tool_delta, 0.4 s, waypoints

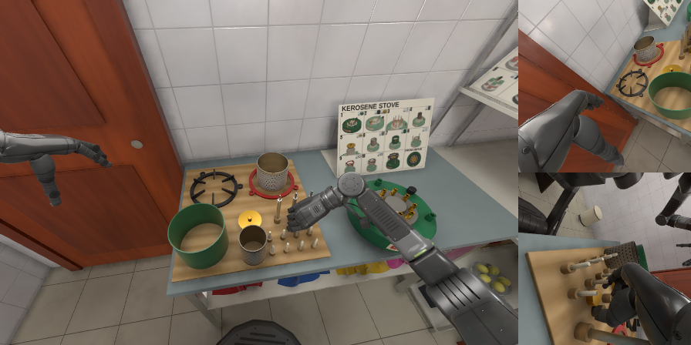R 121 588 349, -33 88 33, -77 -6 -63, 25, tips 15 19 124, 15 74 126, 6 44 74, -10 40 66, -21 39 60. L -384 320 295, 0 100 1, -34 1 -94, 96, tips 15 12 123, 21 -106 124, 4 -106 125, -13 -107 122, -28 -104 102. Base. Head 5 45. Camera 632, 0 71 71, 100 0 0

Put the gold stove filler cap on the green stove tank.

R507499515500500500499t500501500i500499500m500500500l500500500 L500500500t500500500i500500500 B500500500
